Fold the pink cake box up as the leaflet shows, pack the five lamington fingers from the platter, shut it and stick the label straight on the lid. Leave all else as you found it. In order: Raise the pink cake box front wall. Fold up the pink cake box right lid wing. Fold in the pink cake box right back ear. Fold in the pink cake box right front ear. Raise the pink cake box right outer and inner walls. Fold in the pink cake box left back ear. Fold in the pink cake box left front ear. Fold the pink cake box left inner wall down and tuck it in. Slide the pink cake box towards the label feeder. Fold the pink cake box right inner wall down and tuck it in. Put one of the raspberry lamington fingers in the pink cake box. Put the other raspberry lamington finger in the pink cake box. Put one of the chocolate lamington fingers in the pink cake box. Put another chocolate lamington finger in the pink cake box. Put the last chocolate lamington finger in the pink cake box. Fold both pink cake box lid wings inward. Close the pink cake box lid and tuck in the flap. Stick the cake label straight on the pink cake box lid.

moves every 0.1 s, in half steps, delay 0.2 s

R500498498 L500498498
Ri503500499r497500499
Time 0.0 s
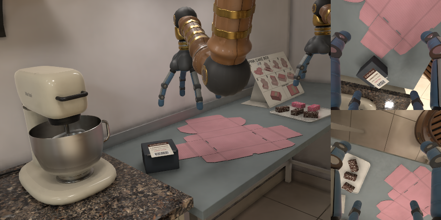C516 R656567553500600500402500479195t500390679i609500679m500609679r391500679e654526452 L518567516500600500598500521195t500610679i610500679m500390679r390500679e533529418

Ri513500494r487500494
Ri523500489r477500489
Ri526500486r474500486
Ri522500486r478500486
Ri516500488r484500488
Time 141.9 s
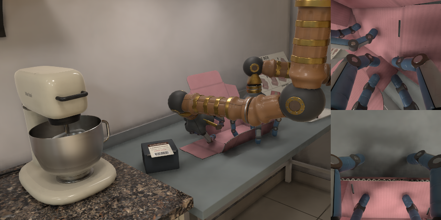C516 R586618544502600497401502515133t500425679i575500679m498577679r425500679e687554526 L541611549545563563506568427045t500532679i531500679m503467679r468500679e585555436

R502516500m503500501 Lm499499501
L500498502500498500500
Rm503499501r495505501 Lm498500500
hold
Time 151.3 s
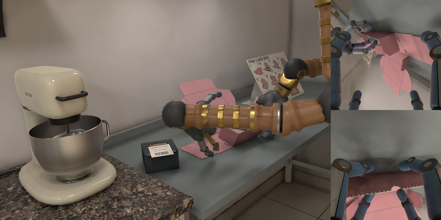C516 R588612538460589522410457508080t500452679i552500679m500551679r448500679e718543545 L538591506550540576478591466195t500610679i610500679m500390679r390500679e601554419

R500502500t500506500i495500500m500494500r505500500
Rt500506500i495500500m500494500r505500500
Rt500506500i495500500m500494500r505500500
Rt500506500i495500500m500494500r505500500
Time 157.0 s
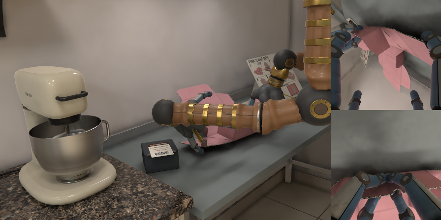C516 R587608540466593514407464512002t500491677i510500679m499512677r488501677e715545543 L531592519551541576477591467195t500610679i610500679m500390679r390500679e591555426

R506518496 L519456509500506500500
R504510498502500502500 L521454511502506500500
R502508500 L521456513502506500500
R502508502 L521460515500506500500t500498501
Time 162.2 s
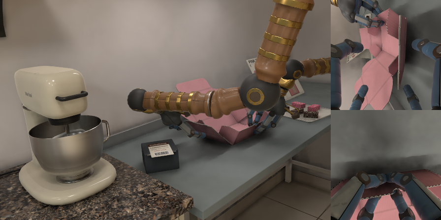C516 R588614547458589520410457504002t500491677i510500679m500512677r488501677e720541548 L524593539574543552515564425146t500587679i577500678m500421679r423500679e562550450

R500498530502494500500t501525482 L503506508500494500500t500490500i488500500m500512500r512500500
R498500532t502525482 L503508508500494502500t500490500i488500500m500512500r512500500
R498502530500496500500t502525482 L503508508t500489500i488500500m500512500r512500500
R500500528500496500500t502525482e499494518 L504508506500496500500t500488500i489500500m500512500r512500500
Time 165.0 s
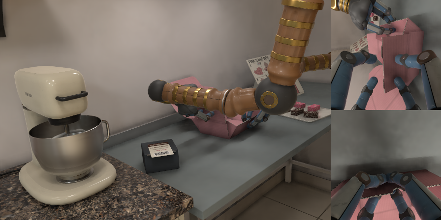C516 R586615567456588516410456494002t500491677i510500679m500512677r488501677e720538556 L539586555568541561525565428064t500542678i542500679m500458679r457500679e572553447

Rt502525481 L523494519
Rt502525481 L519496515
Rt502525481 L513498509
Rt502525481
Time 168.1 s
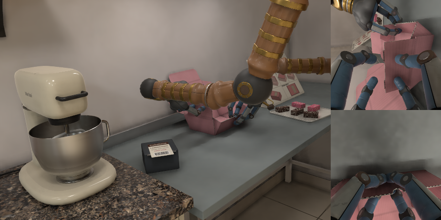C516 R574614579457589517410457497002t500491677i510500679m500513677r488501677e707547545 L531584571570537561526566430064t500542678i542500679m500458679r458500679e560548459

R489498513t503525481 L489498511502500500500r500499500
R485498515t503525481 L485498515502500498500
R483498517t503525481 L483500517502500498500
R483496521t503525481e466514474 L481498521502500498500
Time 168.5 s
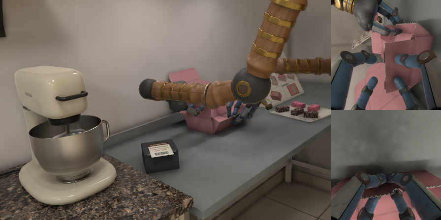C516 R573614581457589517410457497002t500491677i510500679m500513677r488501677e704548544 L529584572570537562527566430064t500542678i542500679m500458679r458500679e559547460

R481496523t503525481e457518461 L479498523502500498500
R480496525t503525481 L478498525502500498500
R478498527t503525481e441518452 L478498525502500498500
R476498528t503525481e428520436 L478498527504500498500e460472529
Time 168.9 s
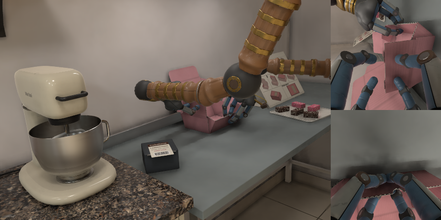C516 R569614586457589517410457496002t500491677i510500679m500513677r488501677e698550539 L525584577571534562528567431064t500542678i542500679m500458679r458500679e553543466

R474498526502502500500t503525481 L476498528
R475498524502502500500t503525481e411512430 L474498526502500500500
R477498521t503525481 L476496526502500498500
R477496523t503525481r520487486 L478496525502500498500
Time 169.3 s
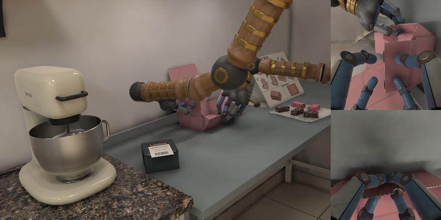C516 R563614593457589517410457497002t500491677i510500679m500513677r488501677e684554529 L519584583571531563530568432064t500542678i542500679m500458679r458500679e545538472

R479498523t503525481 L479498523
R481496523500502496500t503525481 L481498523502500500500r500500501
R481494523496502494500t503525481 L485498521
R481494521494500492500t503525481 L489498517500500500500
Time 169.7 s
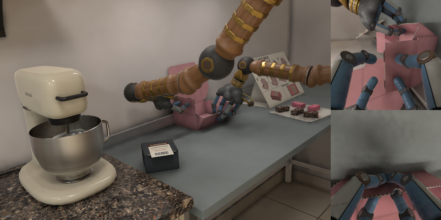C516 R558614598457589516410457497002t500491677i510500679m500513677r488501677e664554514 L514584589572529563531568433064t500542678i542500679m500458679r458500679e537530479

R485492519491500489500t503525481 L491498513
R487492517485502485500t503525481 L494496506500500500500
R487492515481502481500t503525481 L500496502
R487492513481500481500t503525481 Lr500500499
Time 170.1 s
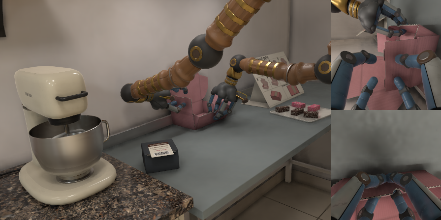C516 R554614603462592511408462500002t500491677i510500679m500513677r488501677e642549510 L510584593573527563531569434064t500542678i542500679m500458679r458500679e531521485

R489494513481500481500t503525481
R491494513481500481500t503525481
R491494513481500481500t503525481
R493496510487500487500t503525481
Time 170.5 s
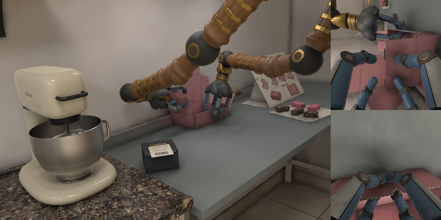C516 R552613605475597496403475506002t500491677i510500679m499512677r488501677e623540517 L510584594573527563531569434064t500542678i542500679m500458679r458500679e530520486

R497496508494500492500t503525481 L504496498
Rt503526481r520488487
Rt503526481
Rt503526481
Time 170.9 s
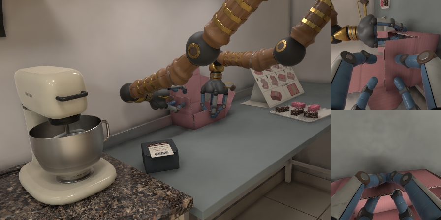C516 R551613606485598485401487508002t500490677i510499679m500512677r488500677e614533526 L510584594573527563531568434064t500542678i542500679m500458679r458500678e530520486

Rt503526481
Rt503526481
Rt503526481 Lr500500501
Rt503526481 L506496498
Rt503526481 L508496497
Rt503526481
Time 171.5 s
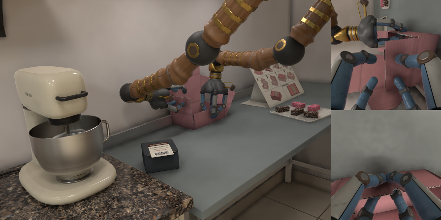C516 R551613606486598485401487508002t500490677i510499679m500512677r488500677e613532526 L509584594573527563531569434064t500542678i542500679m500458679r458500679e529520486

Rt503526481
Rt503526481
Rt503526481
R498498506t503526481
R498502506t503526481 Lr500501499
R500504506t503526481
R500506504t503526481i472499480 Lr500500499
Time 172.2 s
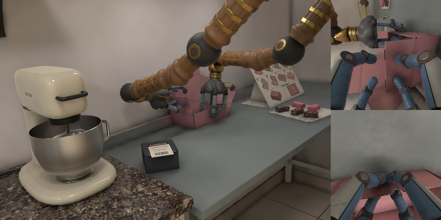C516 R551613606486598485401487508002t500490677i510499679m500512677r488500677e613532527 L510584594573527563531569434064t500542678i542500679m500458679r457500679e530521486

R502508504502500502500t503526481 L506498502502496498500
R504508502504500504500t503526481m511482488 L510500501502492498500
Rt503526481 L512502501504488496500
R504508500t503526481 L514504501508484494500t500501501
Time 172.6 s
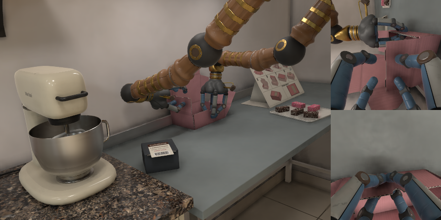C516 R551613606485598485401486508002t500490677i510499679m500512677r488500677e614533526 L510584594572526565533569435064t500542678i542500679m500458679r458500678e531521486

Rt503526481 L514510501508482494500
Rt503526481 L512518501506484496500
Rt503525481 L508524501504488496500
Rt503525481 L508530501502490498500
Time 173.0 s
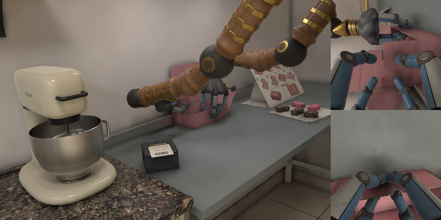C516 R551613606484598486401485508002t500490677i510500679m500512677r488500677e615534525 L512586595565521573542570442064t500542679i542500679m500458679r458500678e539531480

Rt503525481 L504532500500494500500
Rt503525481 L500530496498498502500t500503501
Rt503525481 L500530498492500506500
Rt503525481 L504532500489502509500t500506502
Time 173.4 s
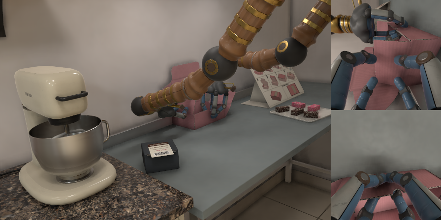C516 R551613606484598486401485508002t500490677i510500679m499512677r488500677e615534525 L512592595561520577546570445061t500539678i542500679m500458679r458500678e541532479

Rt503525481 L506530504487504513500t500507502
Rt503525481 L508526507483504515500t500508503
Rt503525481 L512516507481504517500t500507503
Rt503525481 L512506507481506519500t500505502
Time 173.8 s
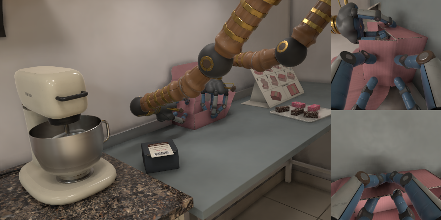C516 R551613606484598487401485508002t500490677i510499679m499512677r488500677e615534525 L511599594561530573540568439064t500541678i542499678m500458679r458500678e538530481

Rt503525481 L513502509481506519500
Rt503525482 L513502509481504517500t500501500i500503501
Rt503525482 L513502509483504517500i500504501
Rt503525482 L513500509483506519500t500499499
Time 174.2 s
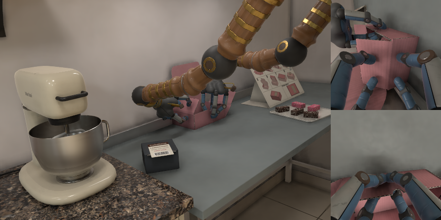C516 R551613606484598486401485508002t500490677i510499679m499512677r488500677e615534525 L512601595559548565529563428069t500547680i543498678m500458679r458500678e541531480

Rt503525482 L513500509481506519500t500498499
Rt503525482 L512500507481506517500t500497499i501504501
Rt503525482 L512500507481506517500t500497499i501504501
Rt503525482 L512500505483506519500t500497499i502504501
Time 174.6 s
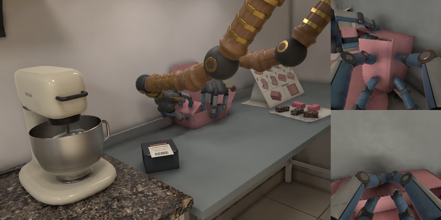C516 R551613606484598486401485508002t500490677i510499679m499512677r488500677e615534525 L514601597554563556519556419068t500545680i541499679m500458679r458500678e543532481

Rt503525481r520488486 L512500505483506519500
Rt503525481 L512502505481506519500t500499500i503503501
Rt503525482 L510500505483504519500
Rt503525482 L510500503485504519500r500500501
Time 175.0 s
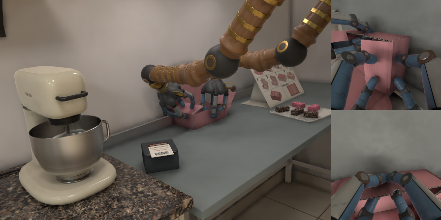C516 R551613606484598486401485508002t500490677i510499679m499512677r488500677e615534525 L515602598548576545509546412065t500542679i541501679m500458679r458500678e543531483

Rt503525482 L510500503487504515500i503502501
Rt503525482 L508502503491504511500i504502501
Rt503525482 L506502502495502508500i504501501
Rt503525482i472498481 Lr501499500
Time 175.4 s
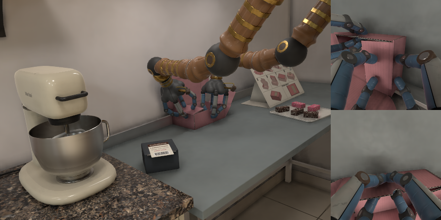C516 R551613606484598486401485508002t500490677i510499679m499512677r488500677e615534525 L516602598540585535502538407065t500542679i541502679m500458679r457501679e544530486

Rt503525482 Li504500501r501498499
Rt503525482 Li504500501
Rt503525482 Li504500501
R504506498502500502500t503525482
R506506498504500504500t503525482e501504492
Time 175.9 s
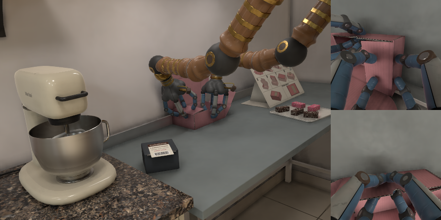C516 R551613606484598486401485508002t500490677i510499679m499512677r488500677e615534525 L516602598538586534500536407065t500542679i542501678m500458679r457501679e544530486

R508506495506500504500t502525482i468501475m509482488r517487489 Lr502498500
R508506495506500504500t502525482 Li503500502
R508506495t502524482i468500476 L506502500496500502500i502499502
Rt503524483i469503476m511480487r520486487 L506502500494500506500
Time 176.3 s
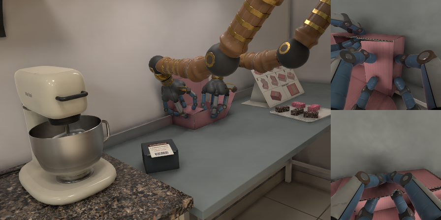C516 R551613605482598489402482507002t500491677i510500678m499512677r487500677e616535523 L516602598538586534500536407065t500542679i543501679m500458679r457500679e544530486

Rt502524483i469500476m510482488r517487489 L506504502493502510500
Rt503524483i469503476m512480487r520486487 L506504504489500515500i500499500
Rt503524483 L508506503485500517500i499500500
Rt503524483i468503476 L508506501485500519500
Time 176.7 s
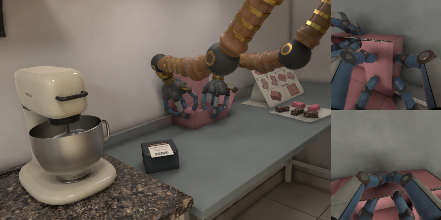C516 R551613605481598490402482507002t500491677i510500678m499512677r487500678e617536522 L516603598534589529498532405065t500542679i544500680m500458679r458499679e545530487

Rt503524483 L508508501485500519500r500501500
R504506498502500500500t503524483 L506508504483500519500i499500500r500501500
Rt503524483 L504508504483500519500
Rt503524483i468502475 L506508502485500519500r499500500
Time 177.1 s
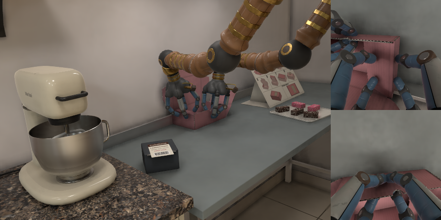C516 R551613605481598490402481507002t500491677i510500678m499512677r487500678e617536522 L517604599522596519495521402065t500542679i543500679m500458679r458499679e546528490

Rt503524483 L506510500485500519500i499500500
Rt503524483 L506510500483500519500i499500499
Rt503524483 L504512500485500517500
Rt503524483i467502475m511481487 L502514500489500515500
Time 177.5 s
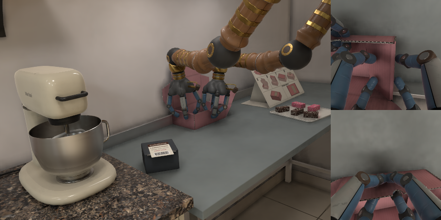C516 R551613605481598491402481507002t500491677i510500678m499512677r487500678e617536521 L517606599510599508493509401065t500542679i543499679m500458679r458500679e547525495

Rt503524483 L502518500493500510500i500501500m499500500
Rt503524483 L502518498
Rt503524483i467502474 L502516498
Rt503524483r519487487 L502514496
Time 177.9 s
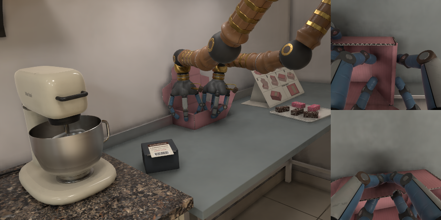C516 R551613605481598491402481507002t500491677i509500678m499513677r487500678e617536521 L518610599501600501493501400065t500542679i542500678m500458679r458500679e549522500

Rt503523483 L502508498500500502500
Rt503523483
Rt503523484
Rt503523484m511481488 Li500501501
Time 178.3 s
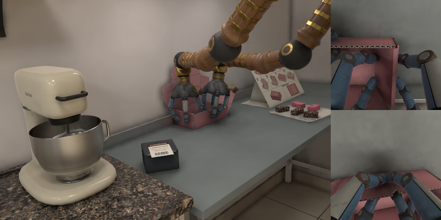C516 R551613605481598491402481507002t500491677i509500678m499513677r487501677e617536521 L518612599500600501493501400065t500542679i542500679m500458679r458500679e549521501

Rt503523484
Rt503523483i466502473r519487488
Rt503523483 Li500501500
Rt503523483 L498500496
Rt503523484i466501473
Rt503523484 L500500498
